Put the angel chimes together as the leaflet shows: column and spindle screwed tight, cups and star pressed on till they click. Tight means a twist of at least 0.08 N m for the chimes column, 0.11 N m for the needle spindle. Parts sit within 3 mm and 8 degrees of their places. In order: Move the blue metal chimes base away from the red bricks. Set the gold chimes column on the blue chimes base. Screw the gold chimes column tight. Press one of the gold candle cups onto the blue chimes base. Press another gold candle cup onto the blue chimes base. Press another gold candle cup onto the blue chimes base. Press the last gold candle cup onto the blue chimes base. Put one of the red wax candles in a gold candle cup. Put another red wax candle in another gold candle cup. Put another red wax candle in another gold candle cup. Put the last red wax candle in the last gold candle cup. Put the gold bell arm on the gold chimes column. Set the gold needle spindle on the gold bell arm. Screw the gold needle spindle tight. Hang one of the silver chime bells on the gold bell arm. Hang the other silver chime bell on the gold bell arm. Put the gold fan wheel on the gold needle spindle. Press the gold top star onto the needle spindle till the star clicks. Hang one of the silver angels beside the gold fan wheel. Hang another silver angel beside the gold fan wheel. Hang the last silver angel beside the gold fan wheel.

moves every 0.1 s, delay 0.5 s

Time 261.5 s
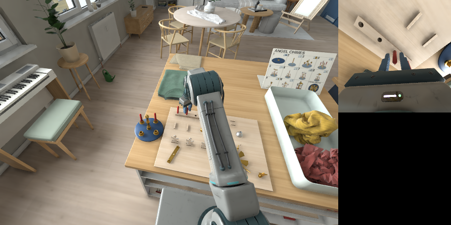C548 R526684417500600500418500443027e524577344 E510548

hold
R500493500
R500485500
R498474499
R494469496
R484472488
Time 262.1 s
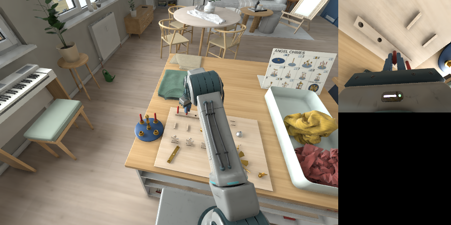C548 R526684417500600500418500443011e524577344 E510548

R474480480
R464489472
R460495466
R460498460e475478476
R462498457
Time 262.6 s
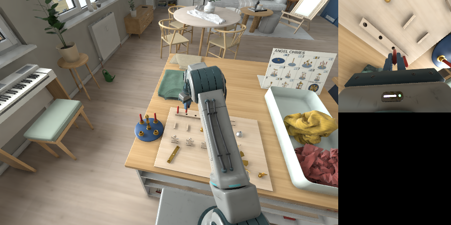C548 R524673416500600501418500443011e523572341 E510548

R464498456
R464498456
R462498459
R459498463
R455498471
